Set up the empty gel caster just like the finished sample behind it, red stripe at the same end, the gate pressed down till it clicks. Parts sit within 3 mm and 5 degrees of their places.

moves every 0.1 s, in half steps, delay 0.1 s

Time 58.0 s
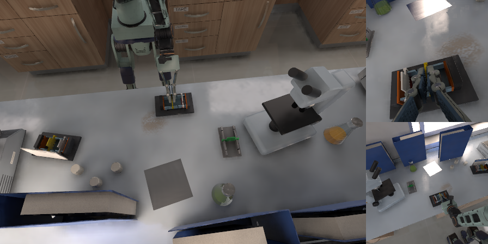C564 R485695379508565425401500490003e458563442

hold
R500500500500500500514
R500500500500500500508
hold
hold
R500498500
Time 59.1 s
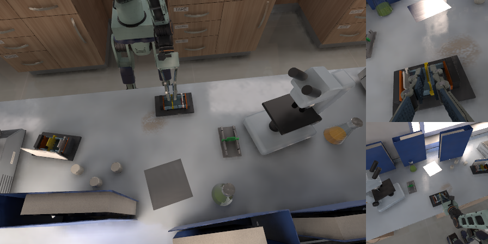C564 R485690381508565425401500490014e456560447

R499468516
R500484508
hold
hold
hold
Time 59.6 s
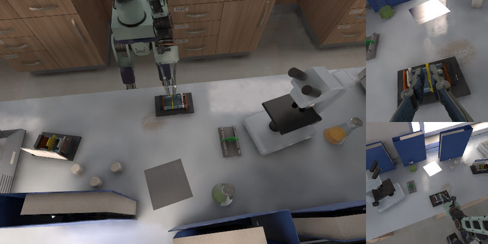C564 R485686383508565425401500490014e454556452

R498478506504500501540
R497458510508500500540
R498450514508500500540
R498452514508500502540
R500454515508500502540
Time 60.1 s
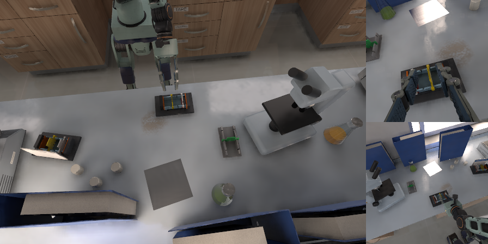C564 R484678386508569428401500490047e449551462

R500458515506500500540
R500474508504500499532
hold
hold
hold
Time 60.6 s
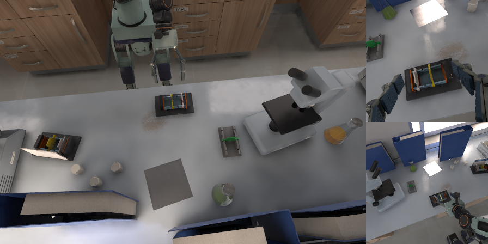C564 R484671388507572431401500490100e443548473

hold
hold
hold
hold
hold
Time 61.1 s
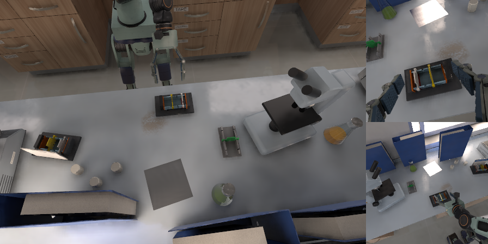C564 R484671388507572431401500490100e443548473

hold
hold
hold
hold
hold
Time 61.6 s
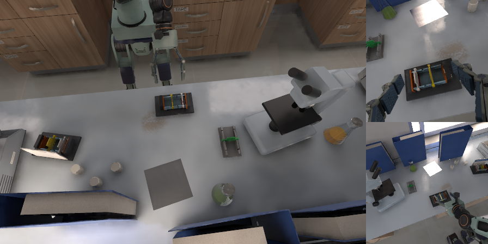C564 R484671388507572431401500490100e443548473

done
